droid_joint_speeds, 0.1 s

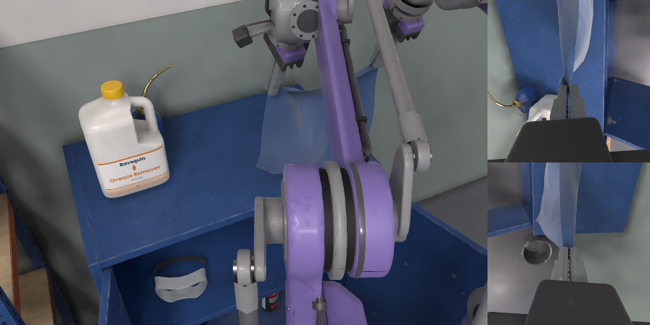R joints 10 -3 76 5 64 -102, 484 -249 1215, 38 0 -92, 92 0 38, 2. L joints -25 3 76 -12 66 -62, 486 -6 1216, 38 0 -93, -93 0 -38, 2. Torso joints 330. Camera -190 335 1680, 70 -29 -65, -40 -92 -3

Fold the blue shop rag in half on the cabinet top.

[0.00, 0.00, 0.00, 0.00, 0.00, 0.00, 0.99, 0.00, 0.00, 0.00, 0.00, 0.00, 0.00, 0.98, 0.000]
